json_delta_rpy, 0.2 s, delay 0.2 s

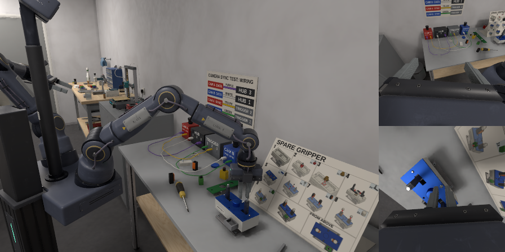R 319 -701 970, -1 0 -100, 56 -83 -1, 15. L 250 340 1284, 69 -58 -43, -66 -75 -5, 110. Base. Camera -452 -1004 1497, 77 56 -30, 59 -81 0

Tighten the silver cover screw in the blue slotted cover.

{"right": {"position": {"x": 0.4, "y": -0.1, "z": -0.3}, "rotation": {"roll": 0.1, "pitch": 0.0, "yaw": 22.9}}}
